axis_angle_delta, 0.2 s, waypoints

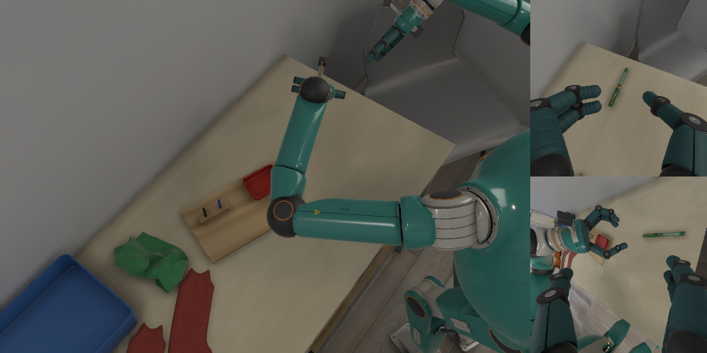R 562 35 1018, 8 74 -67, 46 -62 -63, 126, tips 0 -75 146, 12 74 147, -12 74 147. L 614 163 919, 52 -46 -72, -72 -69 -8, 55, tips 0 43 142, 12 -30 131, -12 -30 131. Base. Camera -163 768 2010, 48 -25 -84, -52 -85 -4

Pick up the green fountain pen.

right position: 0.0 0.0 0.0; rotation: 0.96 0.16 0.23 0.1; thumb: 0.0 0.0 0.0; index: 0.0 0.0 0.0; middle: 0.0 0.0 0.0
left position: 1.4 -0.6 -3.0; rotation: 0.71 0.60 -0.37 9.4; gripper: 3.8; thumb: 0.0 -1.0 -1.2; index: 0.0 0.7 -0.1; middle: 0.0 0.7 -0.1
base: 0.0 0.0 0.0
